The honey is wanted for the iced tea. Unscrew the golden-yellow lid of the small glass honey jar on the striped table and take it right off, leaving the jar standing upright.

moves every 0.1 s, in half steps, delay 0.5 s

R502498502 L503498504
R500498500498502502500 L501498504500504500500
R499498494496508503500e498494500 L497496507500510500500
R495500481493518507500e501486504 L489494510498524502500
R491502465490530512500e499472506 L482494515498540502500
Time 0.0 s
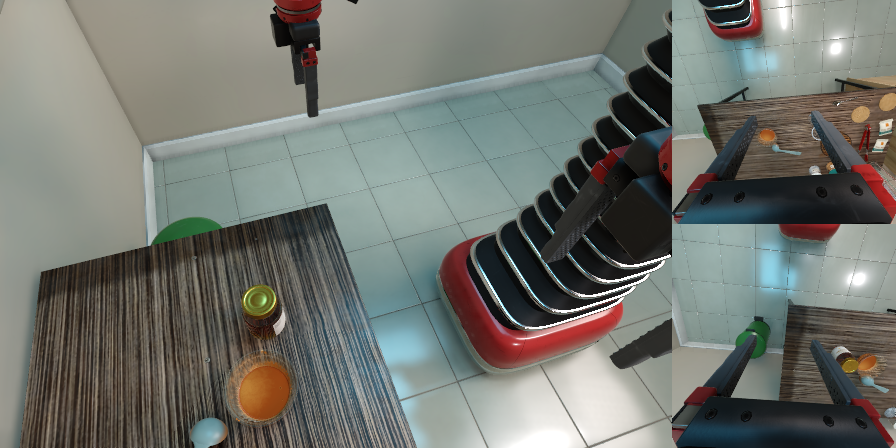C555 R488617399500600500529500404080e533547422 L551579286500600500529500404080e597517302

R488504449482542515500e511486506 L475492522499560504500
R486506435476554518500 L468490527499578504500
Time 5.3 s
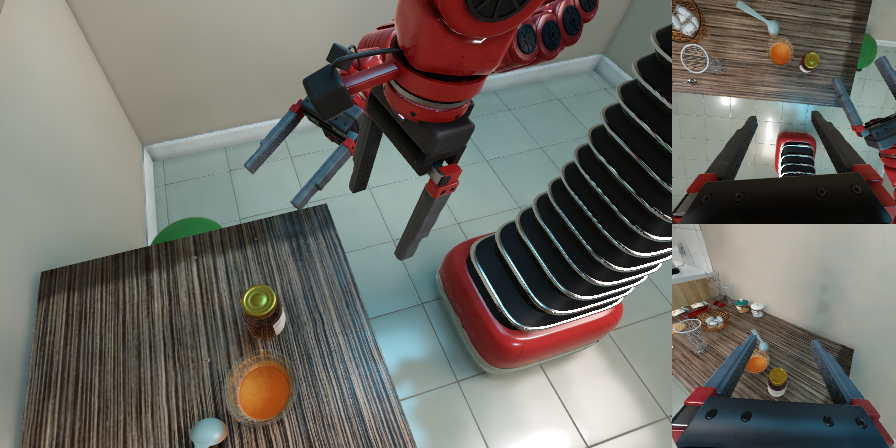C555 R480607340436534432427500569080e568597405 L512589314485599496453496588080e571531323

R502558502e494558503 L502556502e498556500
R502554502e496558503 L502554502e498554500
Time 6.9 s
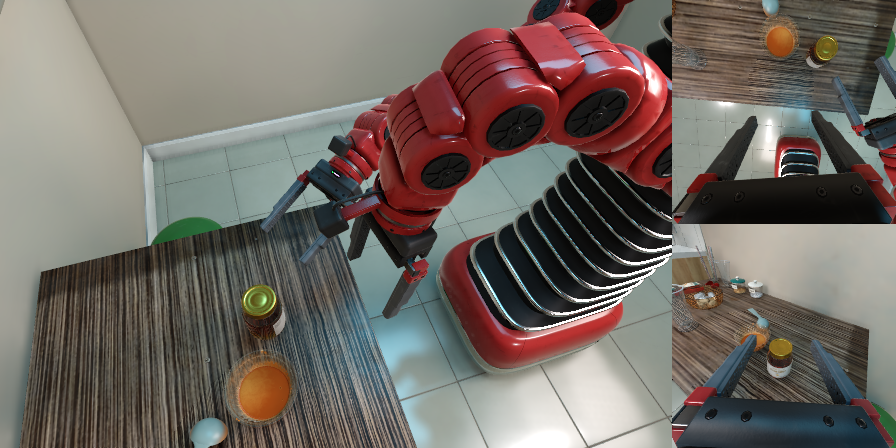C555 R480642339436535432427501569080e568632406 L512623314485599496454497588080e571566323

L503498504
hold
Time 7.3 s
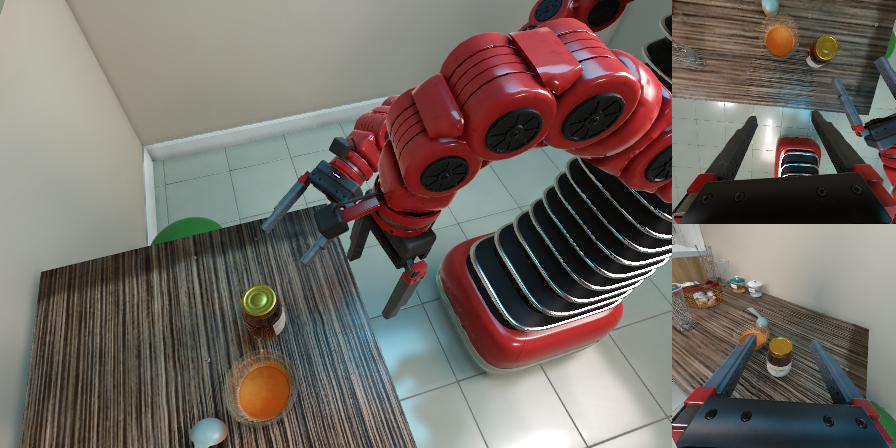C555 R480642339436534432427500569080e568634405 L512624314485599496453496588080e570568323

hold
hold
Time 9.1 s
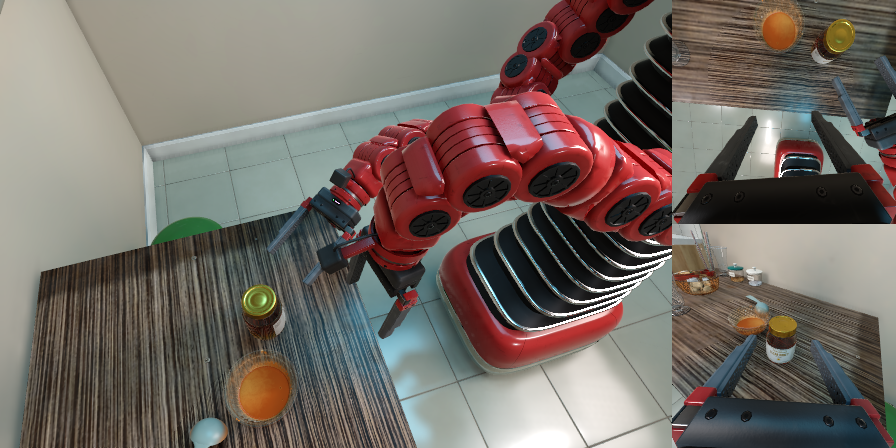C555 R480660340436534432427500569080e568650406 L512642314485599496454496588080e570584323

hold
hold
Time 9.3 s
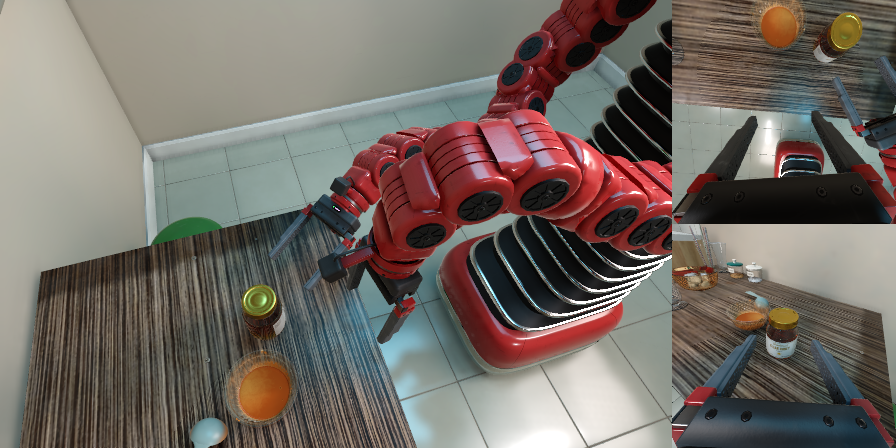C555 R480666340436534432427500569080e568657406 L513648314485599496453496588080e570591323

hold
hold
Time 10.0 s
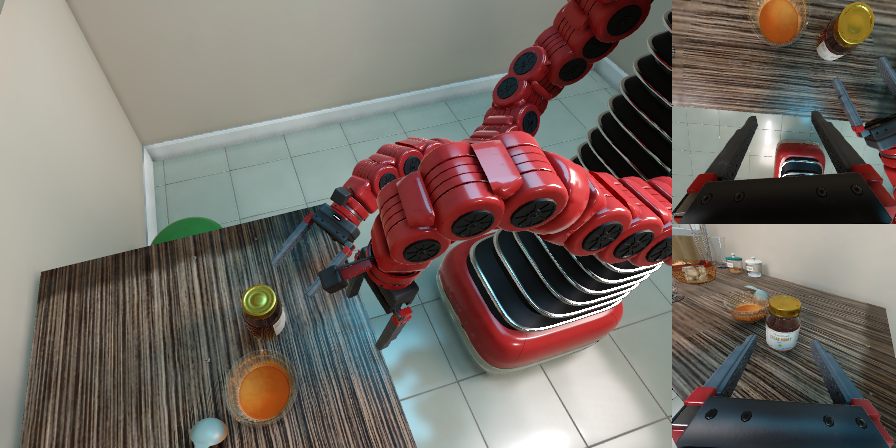C555 R480670340436534432427500569080e568662406 L512652314485599496453496588080e570596323

R456528448
R456524448
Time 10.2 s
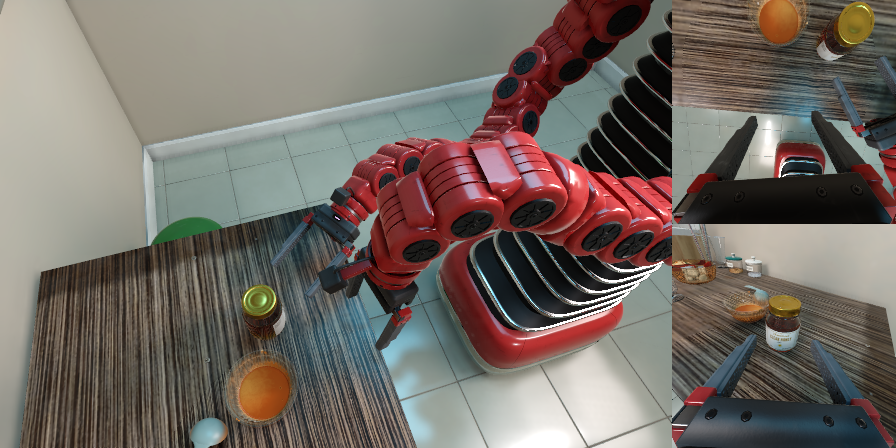C555 R480670339436534432427500569080e568662406 L512652314485599496453496588080e570596324

R459526452e424430491
R464524463e437436483
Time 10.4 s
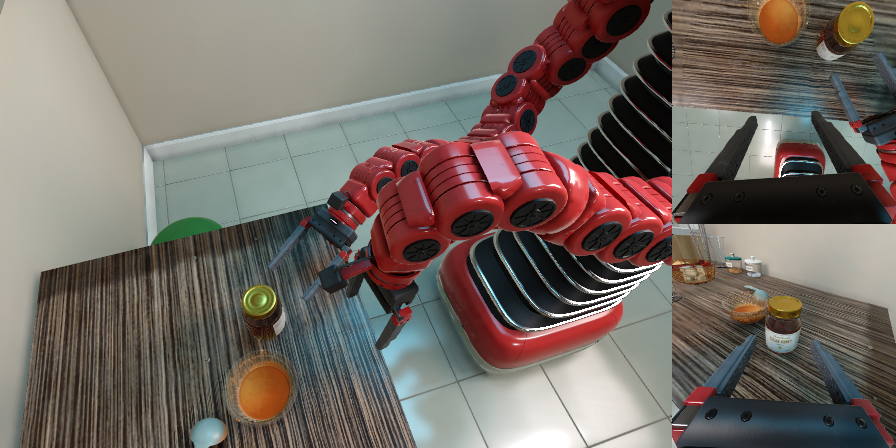C555 R477671336436534432427500569080e563661406 L512652314485599496453496588080e570596324

R470516474e454448476
R478506487e470466478
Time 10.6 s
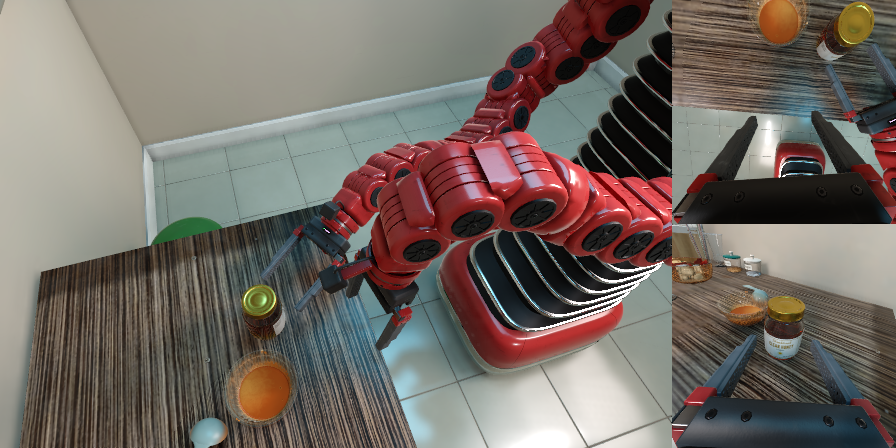C555 R474673332436534432427500569080e558658406 L512652314485599496453496588080e570596323

R485496494500502500460e483478482
R494500499502502500460
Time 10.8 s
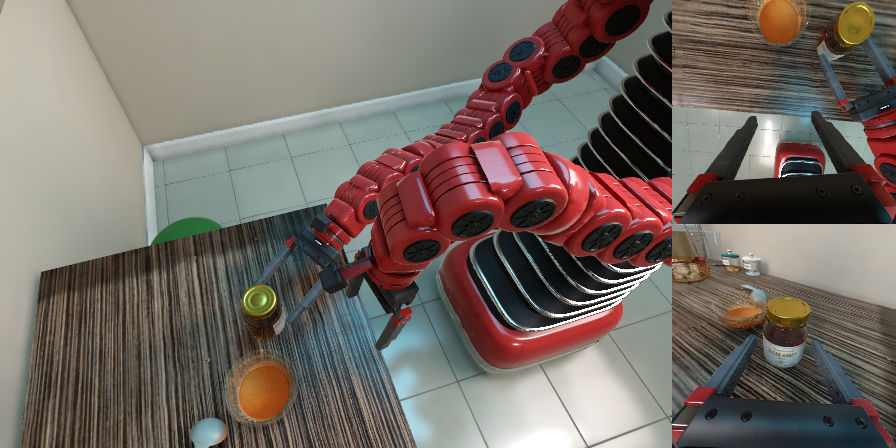C555 R471675328436534431427500568080e555656406 L512652314485599496453496588080e570596323

R500496498500500500460
R500494502500500500490
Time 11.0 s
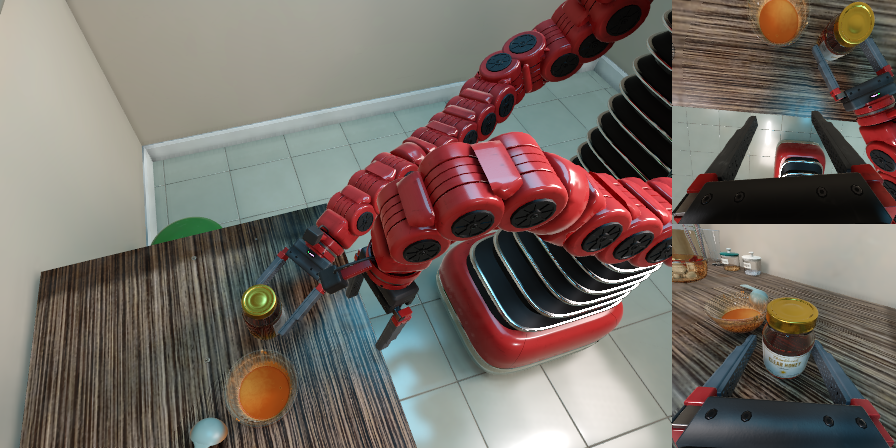C555 R468678324436534431427500568080e550651404 L512652314485599496453496588080e570596323

R502494502500500500490
R502494502500500502490
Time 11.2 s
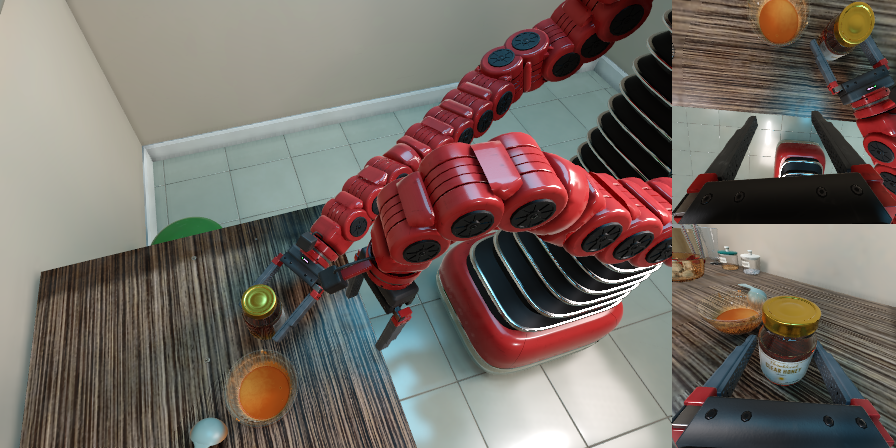C555 R465678323436534431427500568080e547648403 L512652314485599496453496588080e570596323

hold
hold
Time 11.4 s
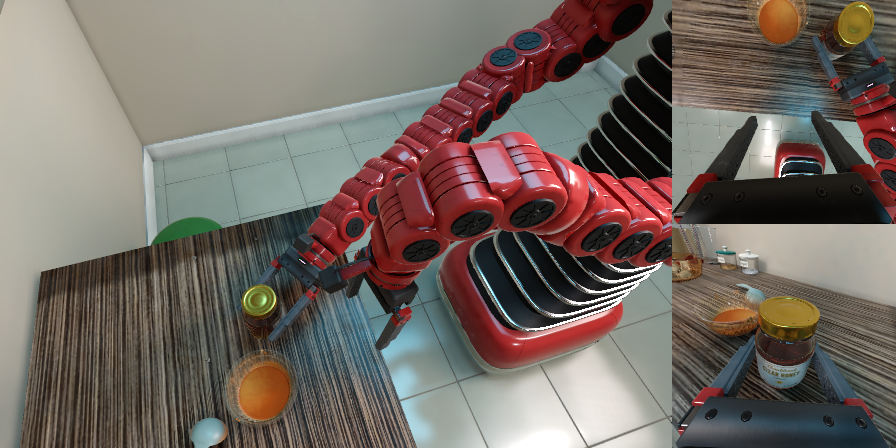C555 R465679322436534431427500569069e546647402 L512652314485599496454496588080e570596324

hold
R505496503
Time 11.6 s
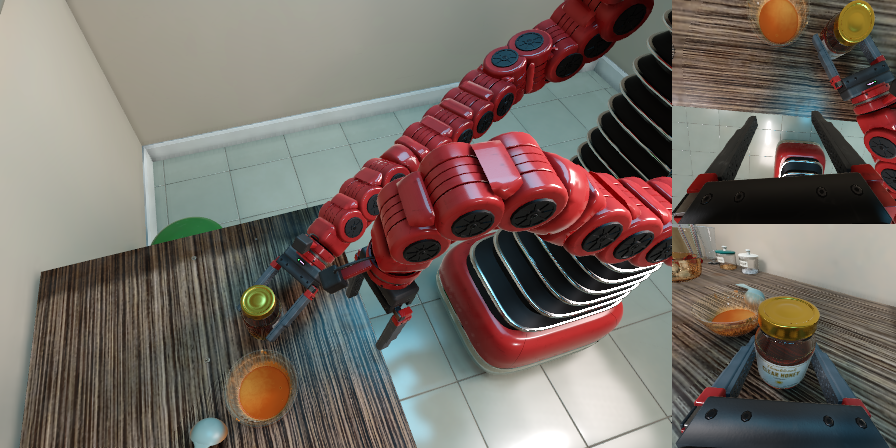C555 R464679322436534431427501569069e546647401 L512652314485599496453496588080e570596323

hold
hold
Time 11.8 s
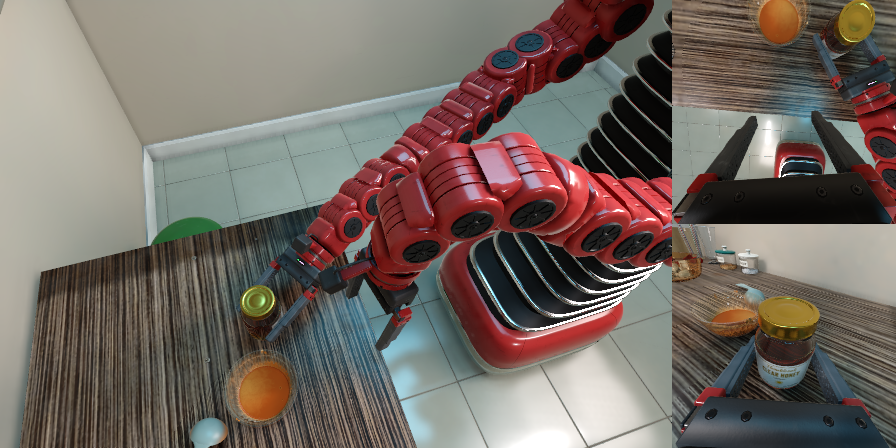C555 R464679322436534431427500569069e546647401 L512653314485599496453496588080e570596323

hold
hold
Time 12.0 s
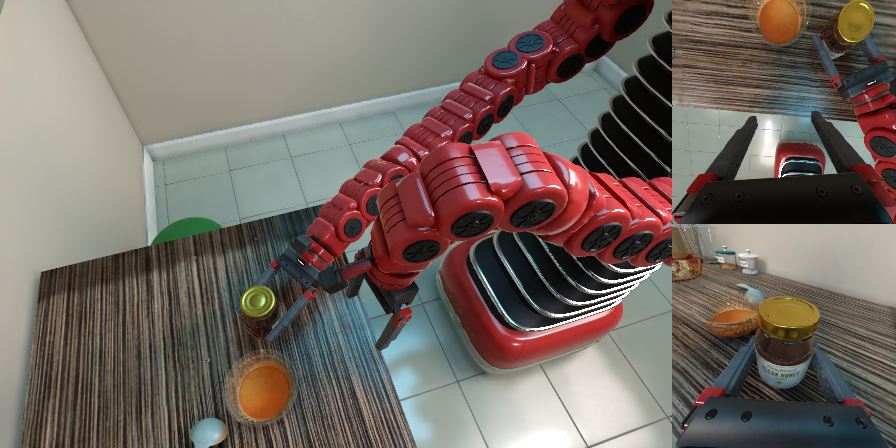C555 R464679322436534431427500568069e546648401 L512653314485599496453496588080e570596323

R507494505
Re497492505
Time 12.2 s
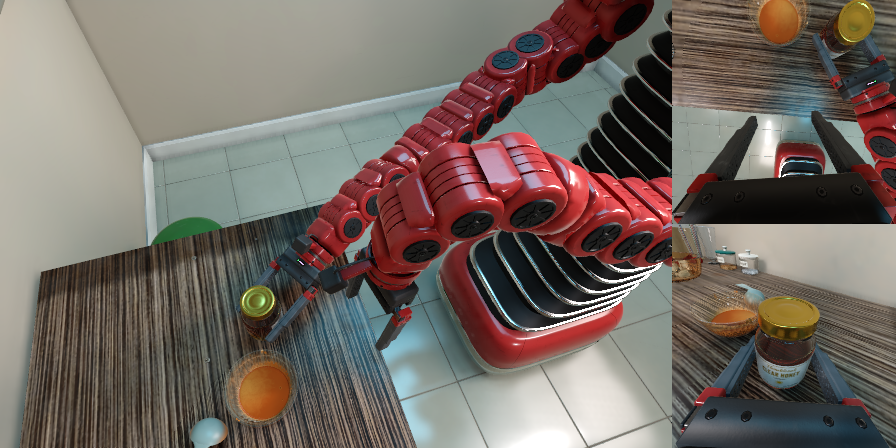C555 R464679322436534431427500568069e546647401 L512653314485599496453496588080e570596323

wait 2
R505494503500500500500
R505494503
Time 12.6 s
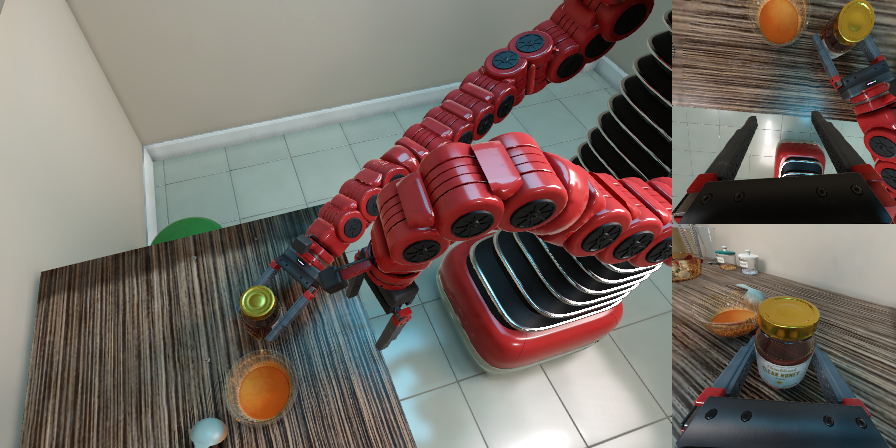C555 R464679322436534431427500569069e546648401 L512653314485599496453496588080e570596323

hold
R507492503e502508498
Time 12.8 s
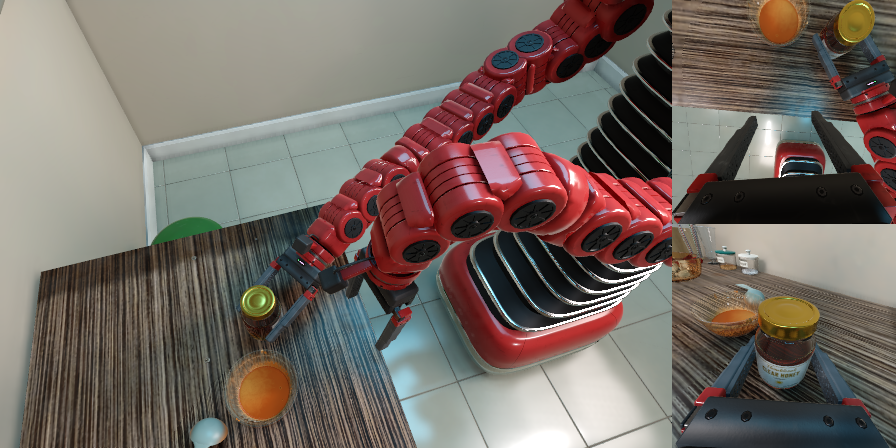C555 R464679322435534432427500569069e546647402 L512653314485599496453496588080e570596323

R513482504e516528498
R521472505500500502500e534548495
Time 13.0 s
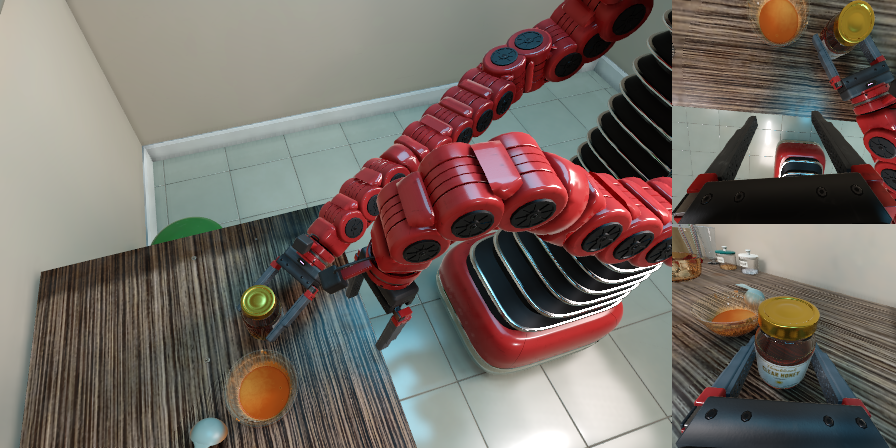C555 R464679322436534432427500569069e546646402 L512652314485599496453496588080e570596323

R544470512499500504500e558572498
R567476518497500508500e579584499
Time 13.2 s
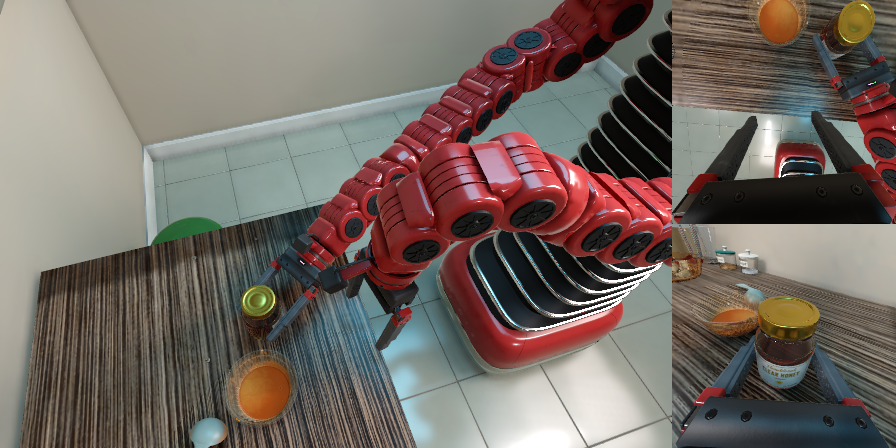C555 R464679322436534432427500569069e546646402 L512653314485599496453496588080e570596323

R586484522496500511500e597584500 L499496510500502500500
R597486526496500513500 L494498525498506500500
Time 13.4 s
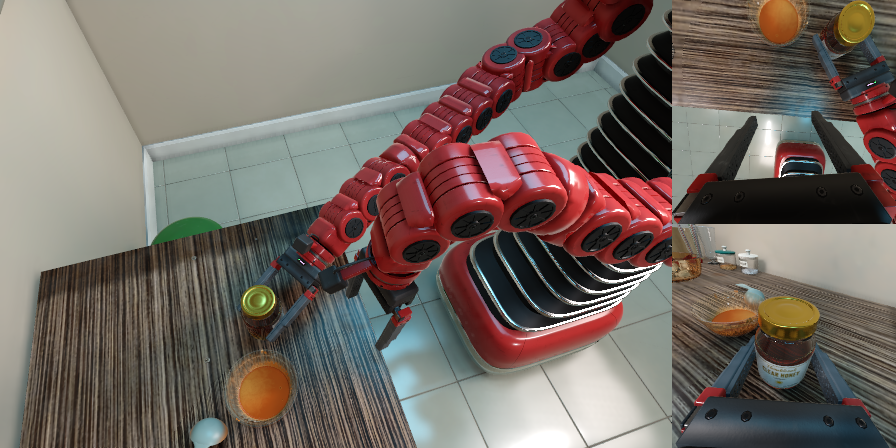C555 R464679322436534432427500569069e546647402 L512653314485599496453496588080e570596323

R601488530494502515500 L487498546498510500500
R608488531494502517500 L478498568498516500500
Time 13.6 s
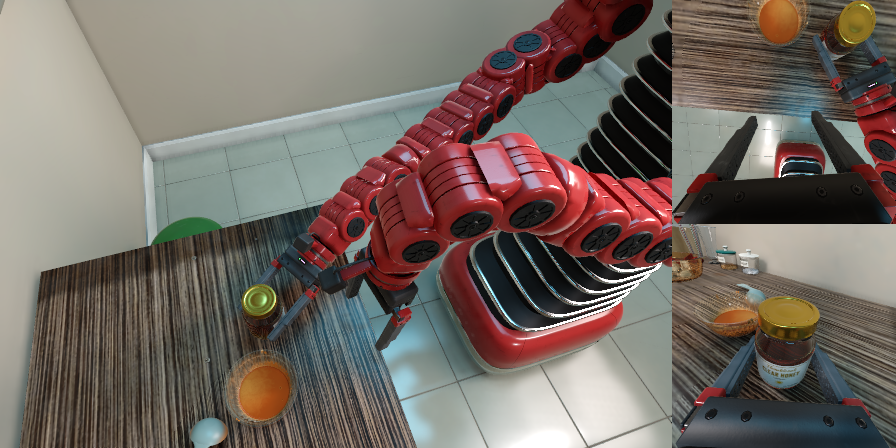C555 R466677323436535432427500568069e550653401 L512653314485599496453496588080e570596323

R597490528494502517500 L472498583496518501500
R580492523496502515500 L467498592496520501500
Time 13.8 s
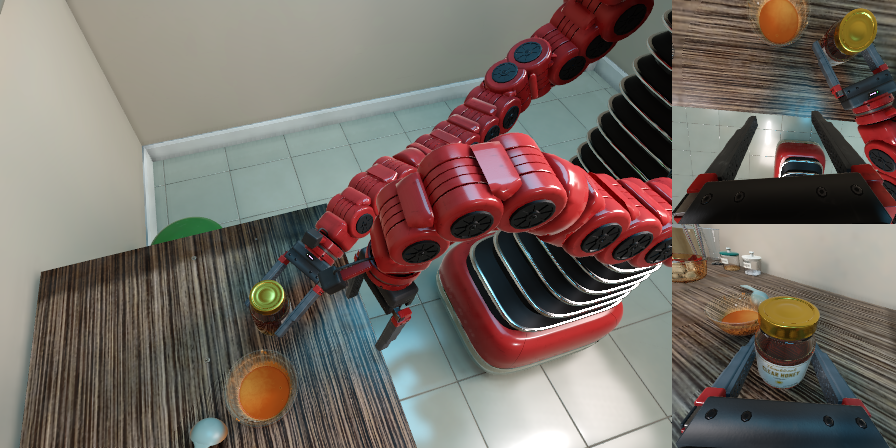C555 R472676324435533431427499568069e558660401 L512653314485599496453496588080e570596324

R555492516497500510500 L468500588496520501500
R532494509 L475500574498518500500
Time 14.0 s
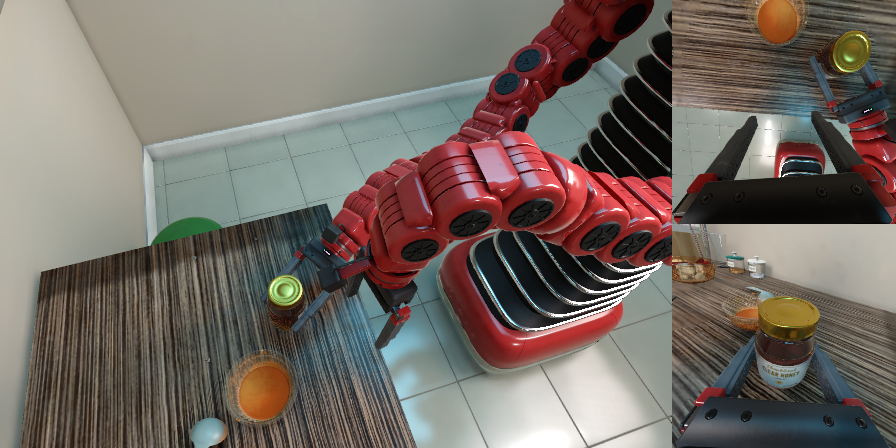C555 R479675326434530431427497568069e567666401 L512653315485599496455497589080e569596325

L484498553498512500500
L491496532
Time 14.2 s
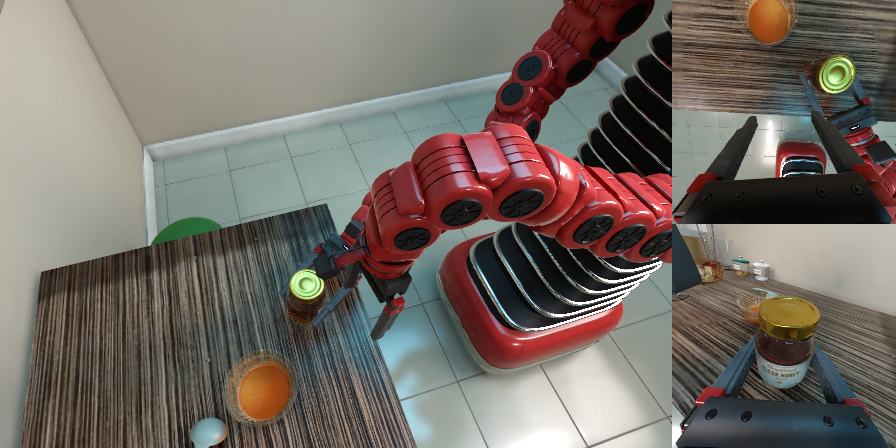C555 R488674329433526431427494569069e578671401 L510653321485599497459497591080e568595329

hold
hold
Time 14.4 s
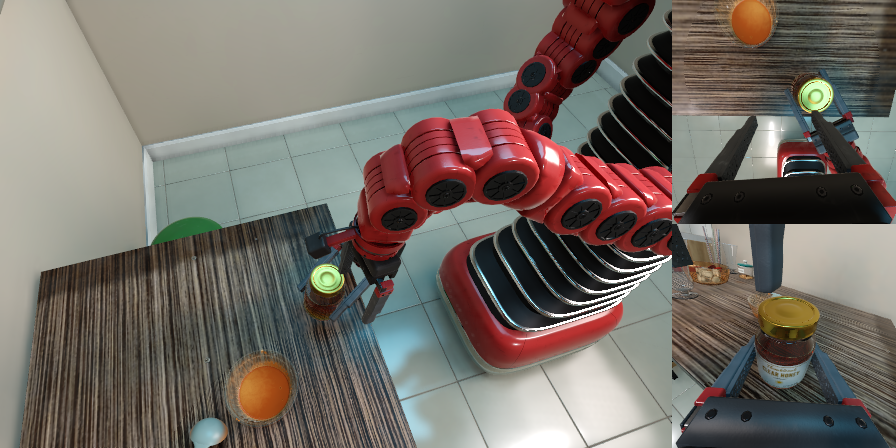C555 R494674330431523431428492569069e584674401 L507653328485599496464498593080e565594334

hold
hold
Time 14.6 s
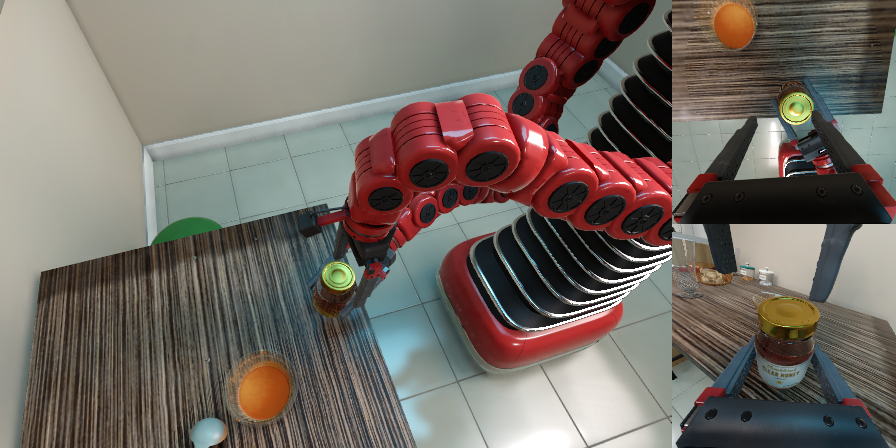C555 R496674331431522431428492569069e585675401 L505653332485599496467499595080e564593336

hold
L500504502500500500494
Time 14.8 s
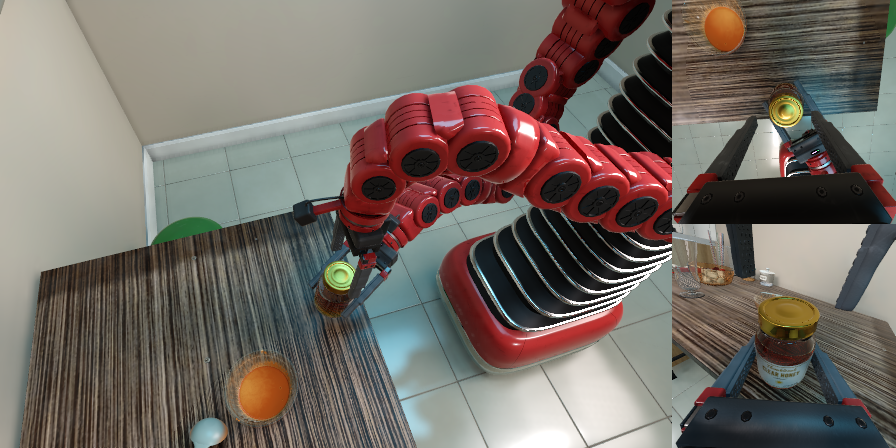C555 R496674331431522431428491569069e586675401 L504653335485599496470499595080e564593338

L500514502
L498522502
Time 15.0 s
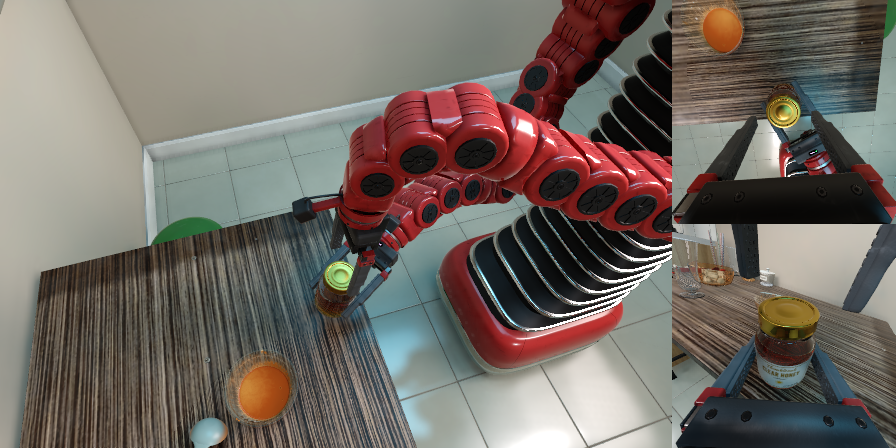C555 R497674331431522431428491569069e586675401 L504653336485599496470499595080e563593338

L498528500e496532499
L498528500
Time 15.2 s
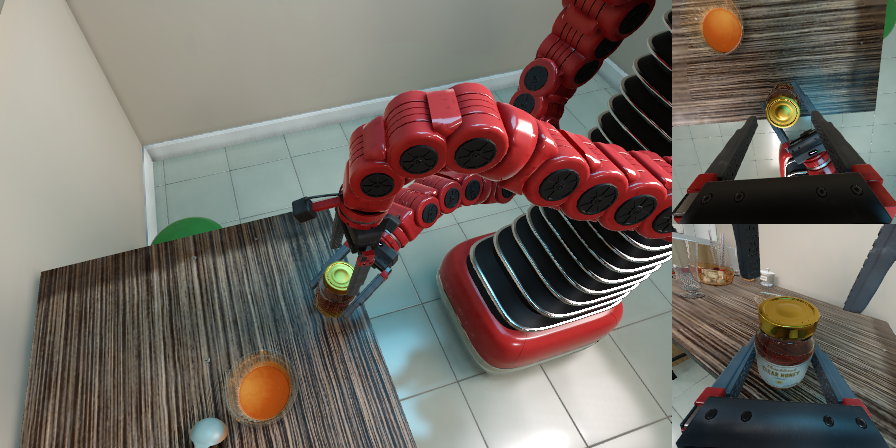C555 R497674331431522431428491569069e586675401 L504653336485599496470499595080e563593338

L498526500
L498516500500500502500
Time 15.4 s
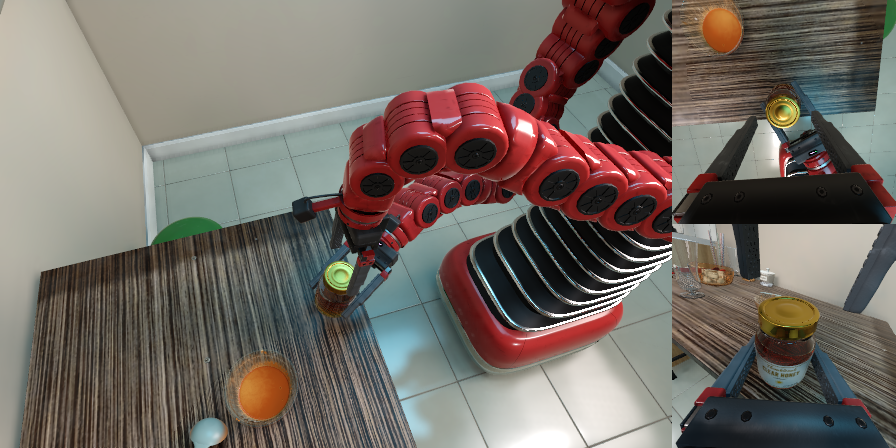C555 R497674331431522431428491569069e586675401 L504654336485599496470499595079e563593338

L500510500500500502460
L502504500500500502460
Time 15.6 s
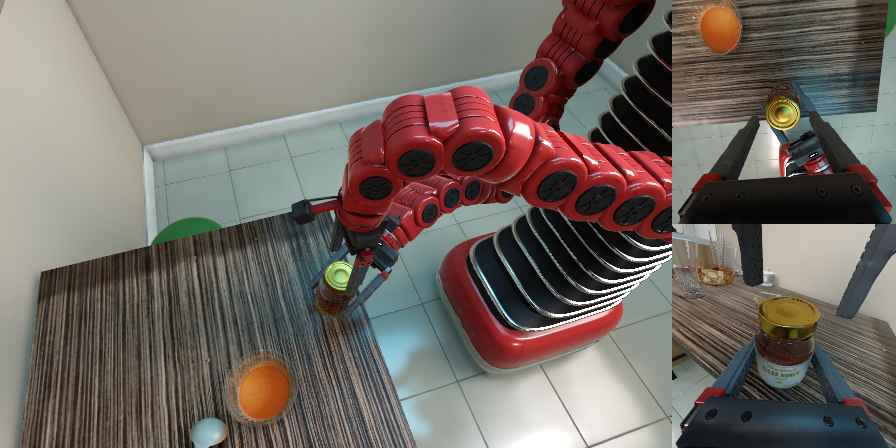C555 R497674331431522431428491569069e586675401 L503656336485599496470499595074e563595338

L502502502500500500460
L502500502500500500460
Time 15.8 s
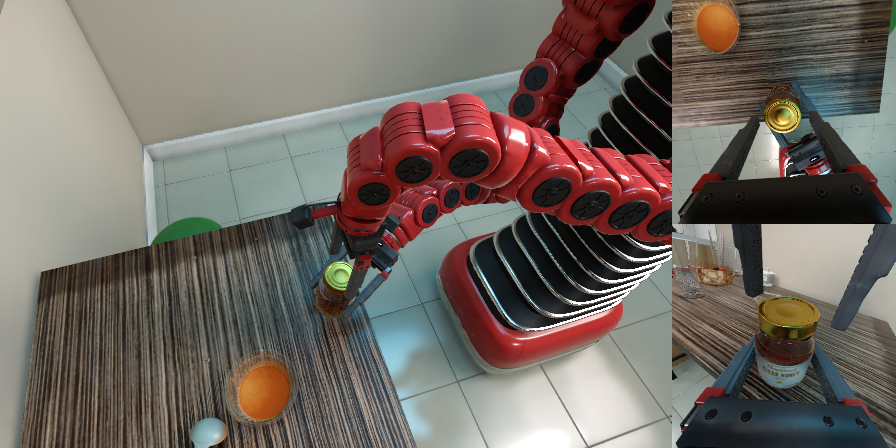C555 R497674331431522431428491569069e586675401 L503658336485599496470499595074e563597338

L501500504500500500490
L501498504500500500490
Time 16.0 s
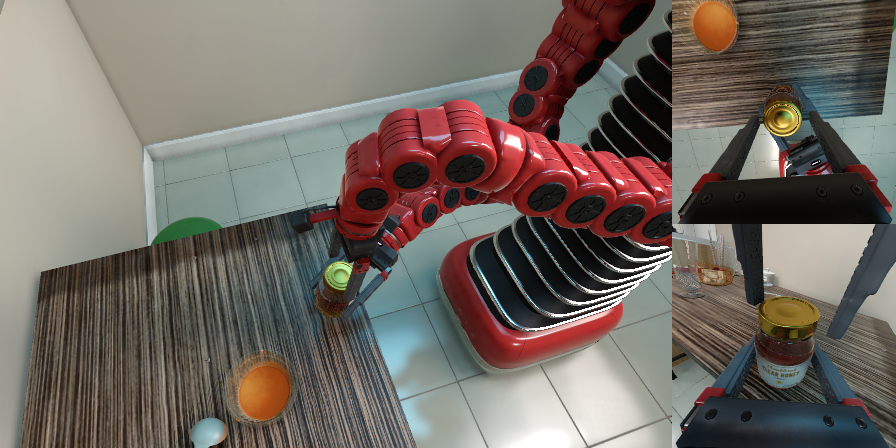C555 R497674331431522431428491569069e586675401 L503660336485599497470499595074e563598338

L503498504500500500490
hold
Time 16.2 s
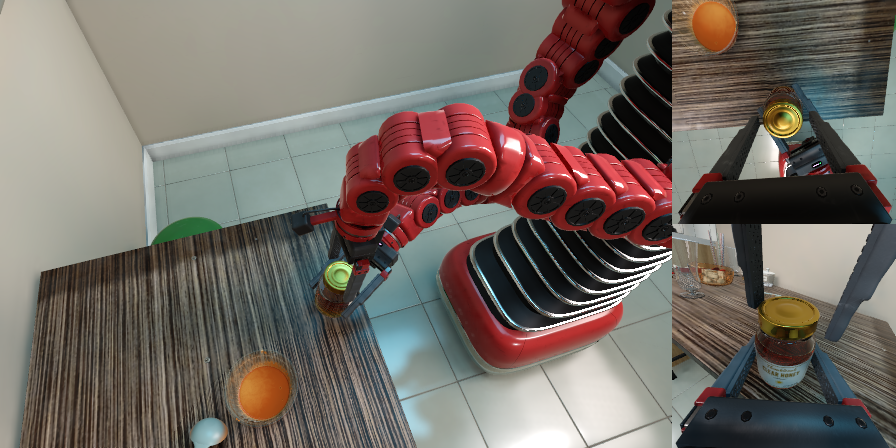C555 R497674331431522431428491569069e586675401 L503660336484599497470499595060e563599338

hold
hold
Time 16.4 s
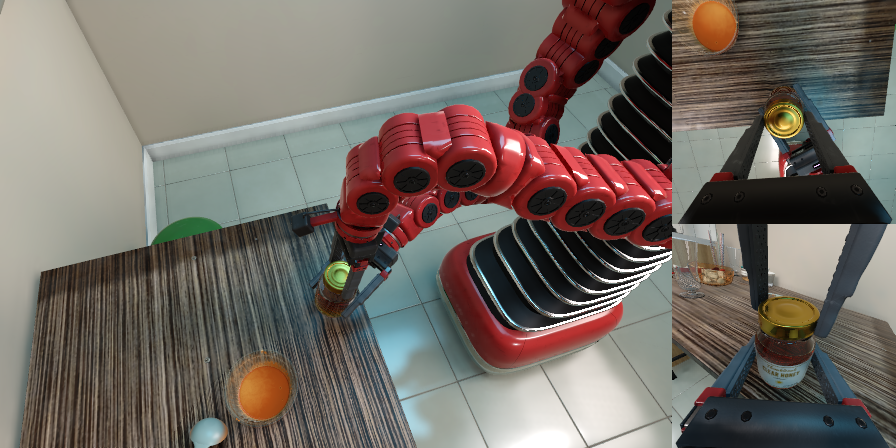C555 R497674331431522431428491569069e586675401 L503660336485599497470499595058e563599338

hold
L501500504502490502500
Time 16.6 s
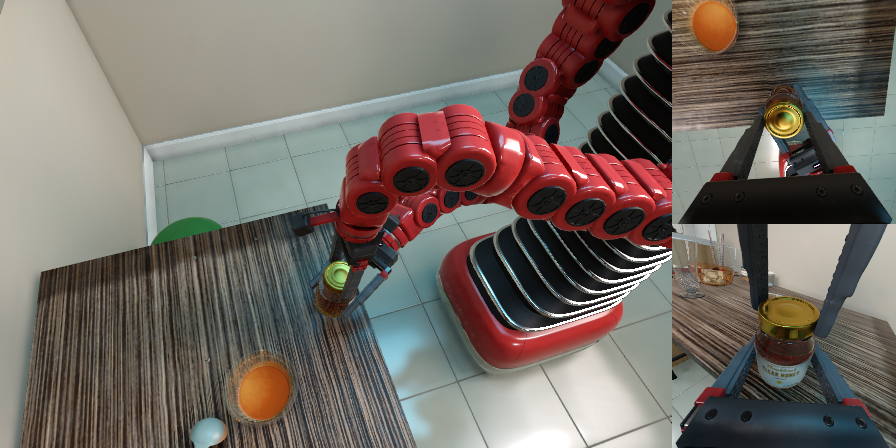C555 R497674331431522431428492569069e586675401 L503660336485599496470499595058e563598338

L501498504506468501500
L501498504510436503500
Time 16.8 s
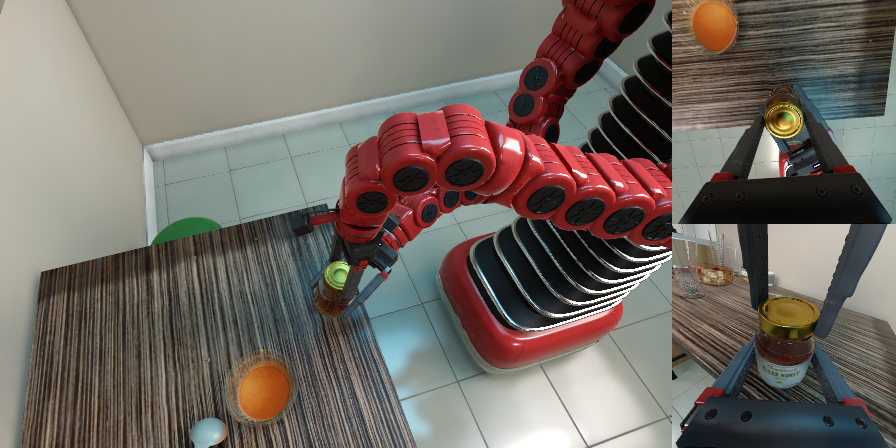C555 R497674331431522431428492569069e586675401 L503660336485599496470499595058e563598338

L501498504517398504500
R500494502 L501498504521372505500e492508503
L503498504523358507500e496504501
L503498504523354507500
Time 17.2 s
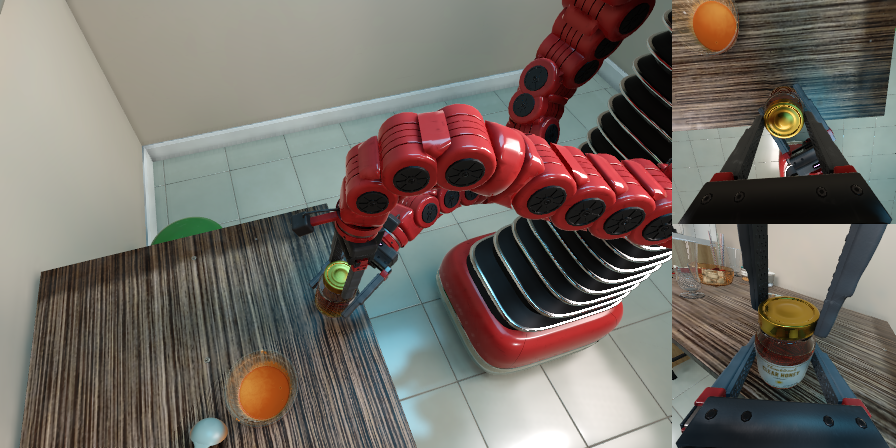C555 R497674331432522430427492568069e585675401 L503660335485599496469499595058e563599338

Re498496498 L503498504523354507500e498504500
Re498498498 L503498504523354507500e498496500
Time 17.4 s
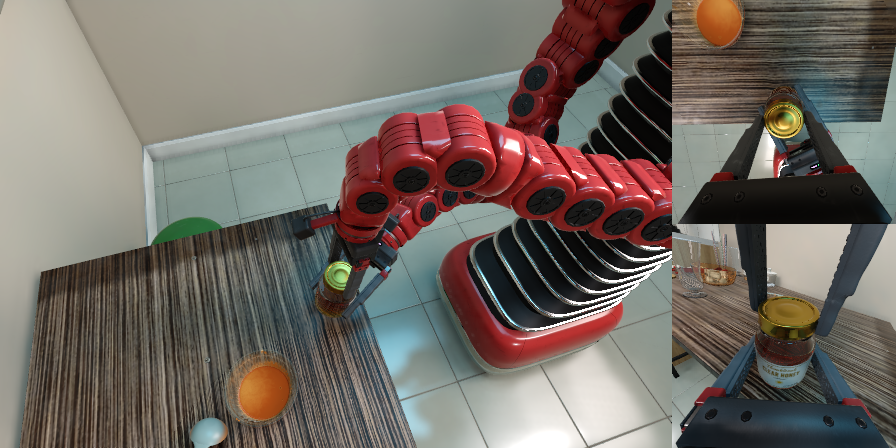C555 R497674331433522430427491567069e585675401 L503660335485599496459497591058e562599338

L501498504523354505500
Re498498498 L503496504523354507500e496502501
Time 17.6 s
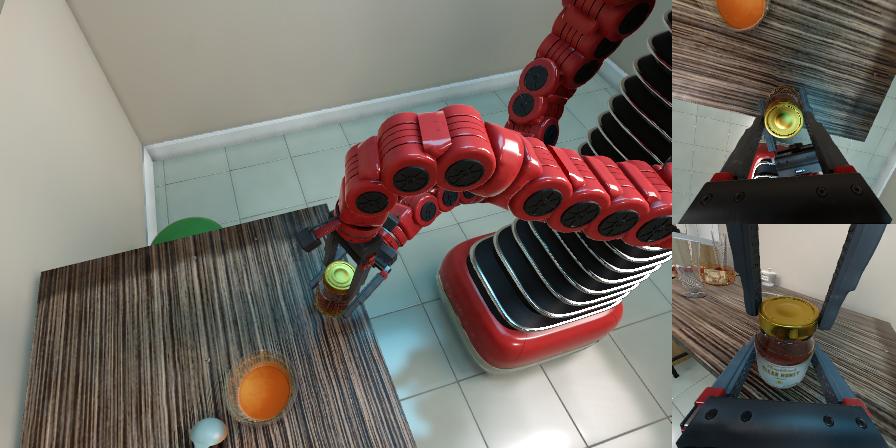C555 R497674331432522430427491568069e585675401 L503660336485599496426491567058e562600338

Re496498499 L503496504523354507500e496500501
Re494498499 L503498504523352507500e500496500
